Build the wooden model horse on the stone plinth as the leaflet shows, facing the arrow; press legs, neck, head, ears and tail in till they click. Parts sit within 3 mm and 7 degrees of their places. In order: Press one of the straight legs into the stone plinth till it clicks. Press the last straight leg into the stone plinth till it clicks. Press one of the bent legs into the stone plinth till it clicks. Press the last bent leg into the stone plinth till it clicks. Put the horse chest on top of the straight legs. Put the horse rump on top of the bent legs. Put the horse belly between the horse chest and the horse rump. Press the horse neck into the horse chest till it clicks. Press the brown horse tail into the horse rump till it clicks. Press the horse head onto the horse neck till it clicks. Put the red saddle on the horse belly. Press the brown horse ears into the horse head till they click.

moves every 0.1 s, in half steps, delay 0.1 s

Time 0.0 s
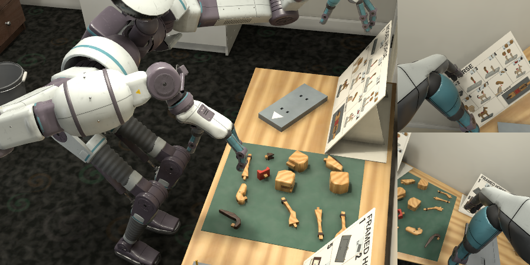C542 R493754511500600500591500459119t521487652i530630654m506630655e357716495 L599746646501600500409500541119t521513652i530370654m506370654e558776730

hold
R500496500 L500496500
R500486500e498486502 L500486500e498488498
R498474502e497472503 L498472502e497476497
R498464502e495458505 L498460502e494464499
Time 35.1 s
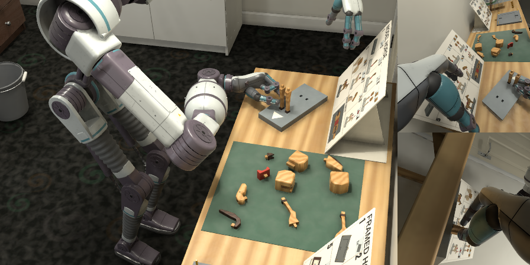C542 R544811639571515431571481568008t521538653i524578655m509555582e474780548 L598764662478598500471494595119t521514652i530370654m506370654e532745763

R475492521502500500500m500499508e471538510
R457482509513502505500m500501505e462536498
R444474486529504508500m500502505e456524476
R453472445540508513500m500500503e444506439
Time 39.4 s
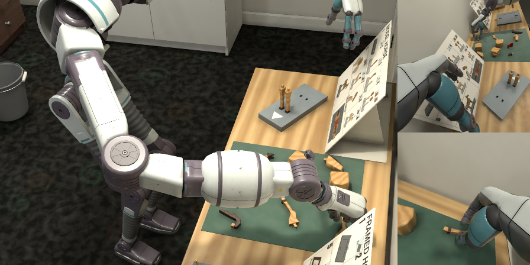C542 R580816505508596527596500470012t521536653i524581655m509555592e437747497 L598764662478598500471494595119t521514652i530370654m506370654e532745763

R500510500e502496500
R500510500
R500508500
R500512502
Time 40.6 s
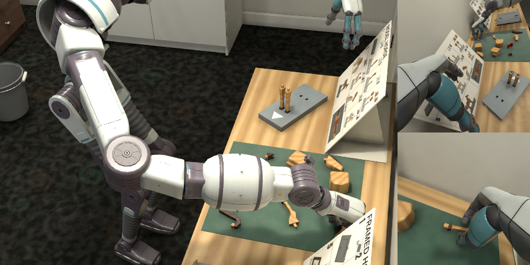C542 R580820505508596527595500470012t521535653i524581655m509555592e438747498 L598764662478598500471494595119t521514652i530370654m506370654e532745763

hold
hold
Rt500503500i500496500
Rt500505500i500494500
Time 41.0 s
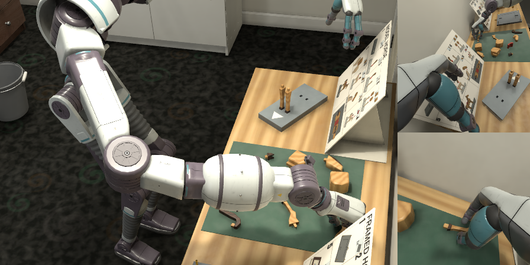C542 R580820505508596526595500470011t521536653i524580655m509555592e437748498 L598764662478598500471494595119t521514652i530370654m506370654e532745763

Ri500494500
Rt500504500i501494500
Rt500504500i501494500
Rt500504500i501494500
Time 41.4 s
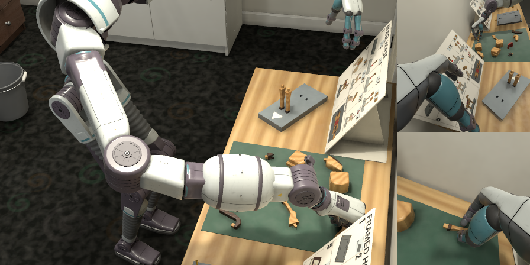C542 R580820505508596526595500470001t522542653i524571655m509555592e437747498 L598764662478598500471494595119t521514652i530370654m506370654e532745763

Rt500504500i501494500
Rt500505500
Rt500505498i501493497
Rt501512496i502487495m500500496
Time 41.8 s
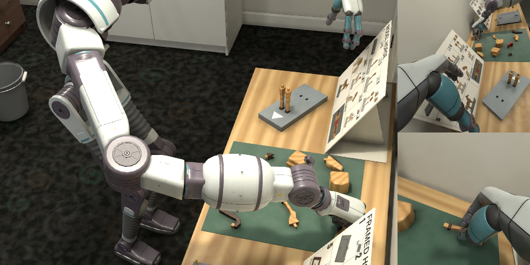C542 R580820505508596526595500470000t521543653i525568655m509554592e437747498 L598764662478598500471494595119t521514652i530370654m506370654e532745763

Rt502517493i503482492
Rt502517494i503483493m500500496
Ri503482493m500500496
Rt502517495m500500496
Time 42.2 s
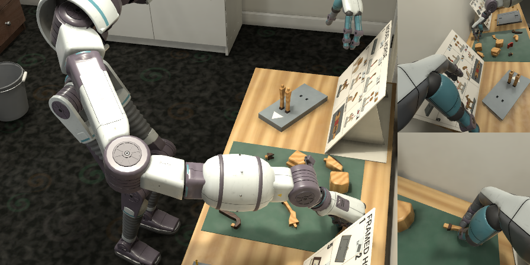C542 R580820505508596526595500470000t521544653i525567655m509555587e437748498 L598764662478598500471494595119t521514652i530370654m506370654e532745763

Rm500500496
R498498500m500500496
hold
Rm500500496
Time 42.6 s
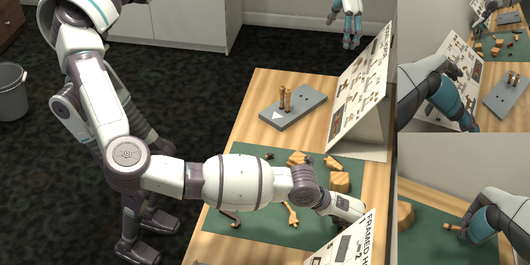C542 R580820505508596526595500470000t521545653i525568655m509555582e437747498 L598764662478598500471494595119t521514652i530370654m506370654e532745763

hold
hold
R502496500m500501499
R500492500
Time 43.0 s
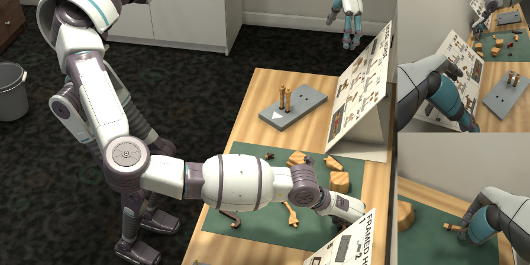C542 R580820505508596526595500470000t521545653i525568655m509555579e437747498 L598764662478598500471494595119t521514652i530370654m506370654e532745763

R500484500
R499474504498500502500
R500458518490496500500
R500446539482492500500
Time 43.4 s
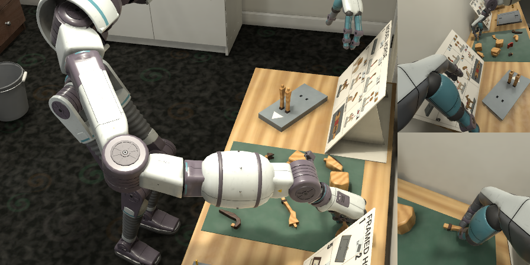C542 R580813507508597522596498472000t521545653i525568655m509556579e437745497 L598764662478598500471494595119t521514652i530370654m506370654e532745763

R498440573475490501500
R499440600469488501500e515468497
R499452618465486503500t504517494e528474504
R499458625465486503500e539484510
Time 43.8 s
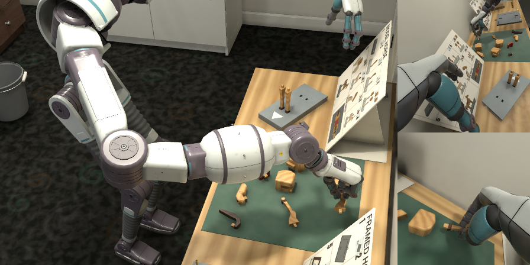C542 R579801528507600500598493482000t521545653i525568655m509556579e439739496 L598764662478598500471494595119t521514652i530370654m506370654e532745763

R497470628467486501500e547494518
R496474630467484499500e554494524
R496476630466484499500e561496532
R494482632466484499500e568500537
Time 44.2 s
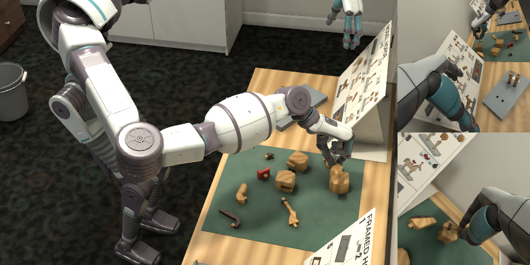C542 R578795554510597476599488495000t522545653i525568655m509556579e450738501 L598764662478598500471494595119t521514652i530370654m506370654e532745763

R494484632466484497500e572500544
R492490631466484497500e575502549
R494492630466482495500e578502556
R492498631466482495500e580504565
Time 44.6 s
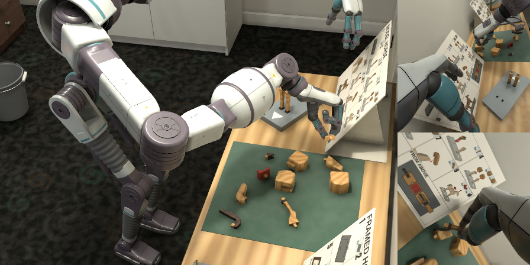C542 R577793581518587455598485511000t522545653i525568655m509556579e465739511 L598764662478597500471493595119t521514652i530370654m506370654e532745763

R490498631467482493500e579504570
R488500630465480490500e578502576
R486506628465478490500e575504580
R486508628465476490500e573504588
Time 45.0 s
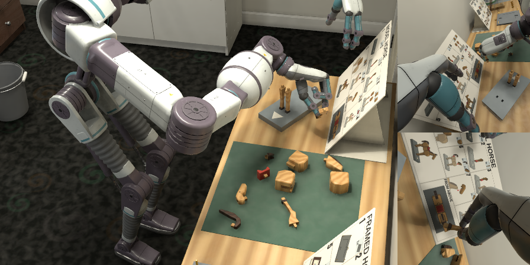C542 R575792604530574440595483527000t522545653i525568655m509556579e481739527 L598764662478598500471493595119t521514652i530370654m506370654e532745763

R486514628464476488500e570504593
R484518628464474486500e565502596
R483526623464472486500e559504597
R483530615464472486500e551504595
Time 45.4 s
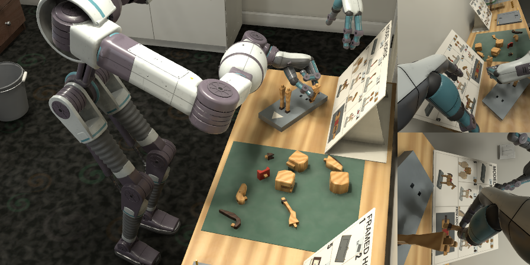C542 R572796631549553431586484549000t522545653i525568655m509556579e495740547 L598764662478598500471493595119t521514652i530370654m506370654e532745763

R485534599466472486500e539504584
R487538577470474487500
R494546548475478491500e508528539
R501544525483484494500e493544515
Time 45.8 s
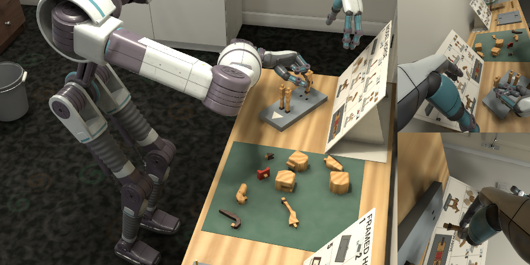C542 R570804649567530432573490568000t522545653i525568655m509556579e501743562 L598764662478598500471494595119t521514652i530370654m506370654e532745763

R503528507491490496500e489532502
hold
R500502500
hold
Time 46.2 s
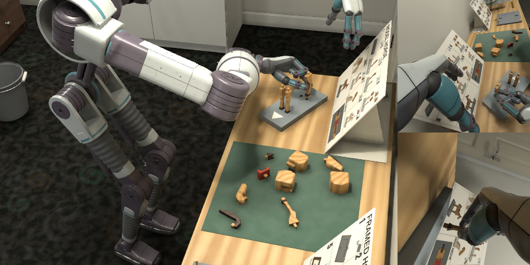C542 R571806649570527433571491570000t522545653i525568655m509556579e500747562 L598764662478598500471494595119t521514652i530370654m506370654e532745763

R500500500
hold
R500500498
R500500498
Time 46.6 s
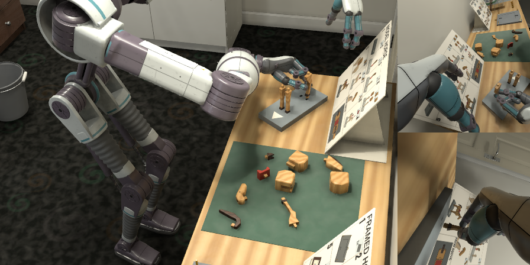C542 R571806649570527433571491570000t522545653i525568655m509556579e500747562 L598764662478598500471494595119t521514652i530370654m506370654e532745763

hold
hold
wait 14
R500502502498504500500
R497502503498508498500e495526513
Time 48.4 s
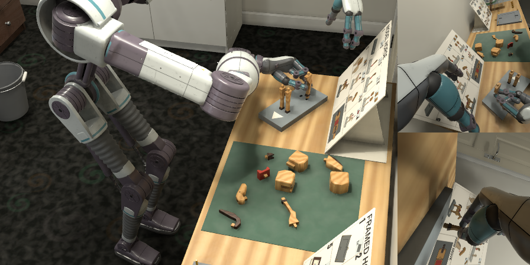C542 R571806649568527432572491569000t522545653i525568655m509556579e500747563 L598764662478598500471494595119t521514652i530370654m506370654e532745763

R497504505498508498500e489538512
R497508503e487534503
R500508502e490524500
R500508498
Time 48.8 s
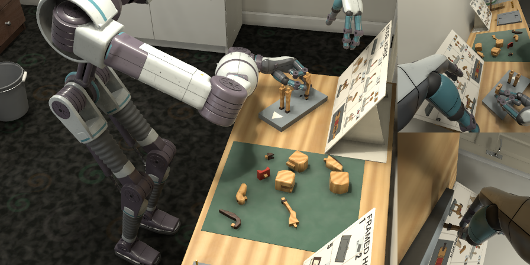C542 R570807650567526430574491567000t522545653i525568655m509556579e498754564 L598764662478598500471494595119t521514652i530370654m506370654e532745763

R500506498
R500506500
R500506500
R500506500
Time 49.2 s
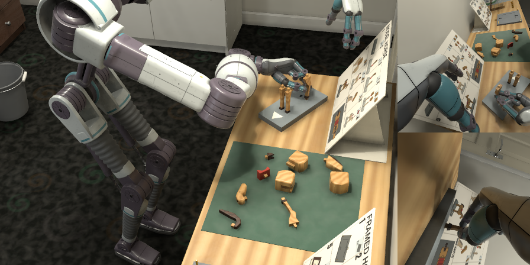C542 R570809650567526430574491567000t522545653i525568655m509556579e497755564 L598764662478598500471494595119t521514652i530370654m506370654e532745763

R500506500
R500506500
R500506500
R500506500
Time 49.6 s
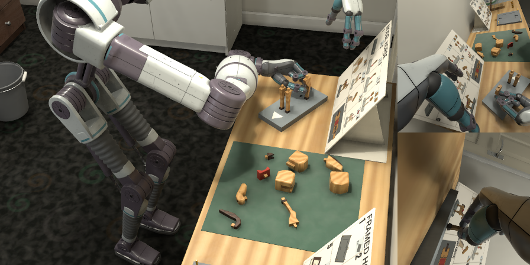C542 R570810650567526430574491567000t522545653i525568655m509556579e497756564 L598764662478598500471494595119t521514652i530370654m506370654e532745763

R500506500
R500506500
R500508500
R500500500
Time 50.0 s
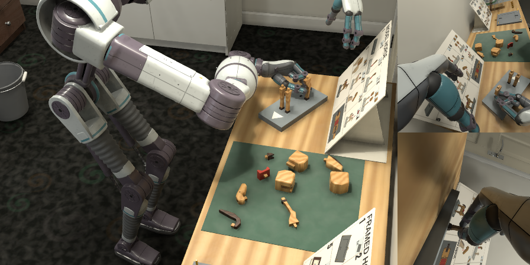C542 R571811650567525430574491567000t521545653i525568655m509556579e497757564 L598764662478598500471494595119t521514652i530370654m506370654e532745763

hold
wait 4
R498498500t502511497i502488496
Rt500503499i500497499
Rt500499500i500500499
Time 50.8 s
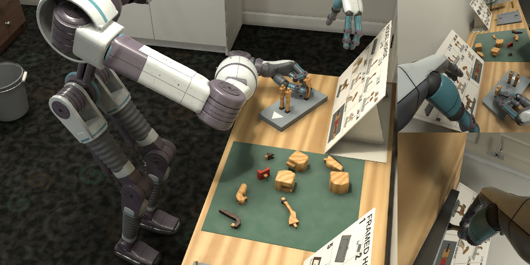C542 R570810650567526430574491567000t522545653i525569655m509556579e497757564 L599764662478598500471494595119t521514652i530370654m506370654e532745763

Ri500501500
R500498502t500499500
R497496503t500499500i500501500
R492494508t500496500i499503500
